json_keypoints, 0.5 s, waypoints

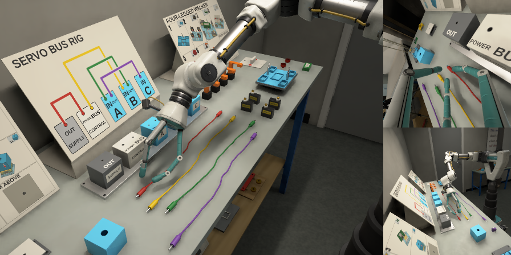R 596 207 46, 5 77 -64, -4 -64 -77, 31, tips 0 -22 200, 19 11 200, -19 11 200. Base. Camera 215 674 610, 39 -72 -57, -88 -47 -1
{"arm": {"points": [590.8, 115.4, 123.1, 597.3, 223.7, 65.8, 595.4, 191.2, 26.8], "thumb": [0.0, -21.8, 199.7], "index": [19.0, 10.8, 199.7], "middle": [-18.9, 10.8, 199.7]}, "base": [0.0, 0.0, 0.000]}

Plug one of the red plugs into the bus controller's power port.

{"arm": {"points": [592.1, 132.8, 97.8, 599.5, 240.6, 39.7, 597.5, 208.1, 1.1], "thumb": [0.0, -22.0, 199.8], "index": [18.6, 11.0, 199.3], "middle": [-18.5, 11.0, 199.3]}, "base": [-0.1, -0.1, 0.000]}
